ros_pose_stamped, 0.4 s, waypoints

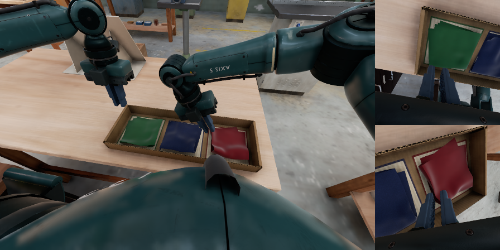R 386 -7 75, -7 -49 -87, -1 -87 50, 11. L 385 273 145, -14 0 -99, -1 -100 0, 11. Base. Head 10 52. Camera 103 13 443, 61 11 -79, 17 -98 0
right_pose: {position: {x: 0.3859, y: -0.0067, z: 0.0747}, orientation: {x: 0.966, y: -0.012, z: -0.033, w: 0.256}}
right_gripper: {position: 0.0112}
left_pose: {position: {x: 0.3849, y: 0.2727, z: 0.1453}, orientation: {x: 0.997, y: -0.005, z: -0.072, w: 0.002}}
left_gripper: {position: 0.0112}
base: {forward: 0.0000, left: 0.0000, turn_left: 0.000}
head: {pan: 0.175, tilt: 0.907}

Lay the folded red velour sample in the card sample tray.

right_pose: {position: {x: 0.3835, y: -0.0255, z: 0.1085}, orientation: {x: 0.996, y: -0.001, z: 0.002, w: 0.084}}
left_pose: {position: {x: 0.3849, y: 0.2723, z: 0.1455}, orientation: {x: 0.997, y: -0.005, z: -0.071, w: 0.001}}
base: {forward: 0.0000, left: 0.0002, turn_left: 0.000}
head: {pan: 0.173, tilt: 0.907}
